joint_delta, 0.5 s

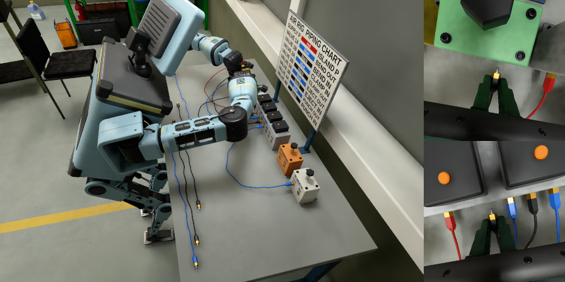R joints 128 8 -98 80 -96 80 -106, 587 12 49, 26 0 -97, -1 -100 0, 14. L joints 125 36 -93 97 80 -82 62, 588 170 48, 26 0 -97, -1 -100 0, 14. Torso joints 354. Base. Camera 191 -851 861, 16 66 -74, 97 -23 0

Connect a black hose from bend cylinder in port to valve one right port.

R499497501487501499490486 L499497501489501501492486 B500500500
